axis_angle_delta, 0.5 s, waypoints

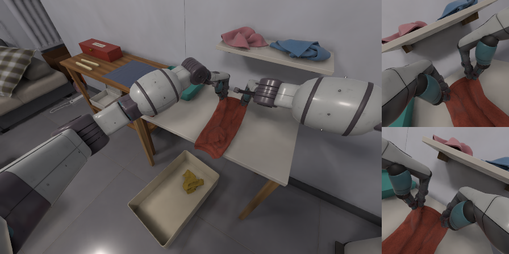R 870 -111 887, 28 14 -95, 96 -15 26, 0, tips 20 50 154, 30 61 154, 6 64 155. L 902 -7 886, 14 -27 -95, -84 47 -26, 0, tips 21 -47 154, 30 -65 155, 6 -62 153. Base. Head 12 48. Camera 217 16 1381, 65 14 -74, 21 -98 0

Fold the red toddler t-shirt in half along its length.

right position: -4.4 1.5 1.6; rotation: -0.35 -0.93 0.08 4.2; thumb: 0.2 1.4 -0.4; index: 0.0 -0.6 -0.2; middle: 0.1 -0.3 -0.2
left position: -4.3 1.4 1.7; rotation: -0.35 -0.93 -0.07 4.3; thumb: 0.2 -1.8 -0.6; index: -0.1 1.4 -0.5; middle: 0.0 0.2 -0.1
base: 0.0 0.0 0.0
head: 0.0 0.1
